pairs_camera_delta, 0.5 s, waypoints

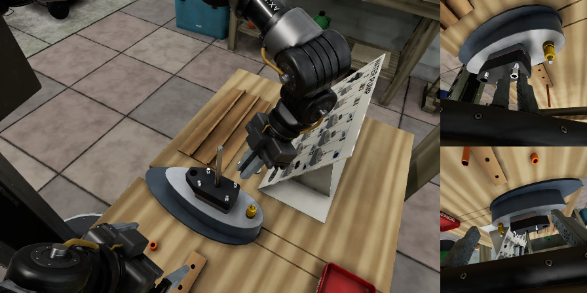R -110 175 465, 31 15 94, -80 -49 34, 110. L 53 51 597, -47 66 58, 33 74 -58, 12. Base. Camera 1468, 5 -63 -77

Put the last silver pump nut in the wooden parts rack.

R: position x=+0 y=+0 z=+0 | L: position x=+36 y=-77 z=+100 rotation rx=+6.3 ry=-16.8 rz=-29.2 grip=-12 | base forward=+0 left=+0 turn_left=+0.0
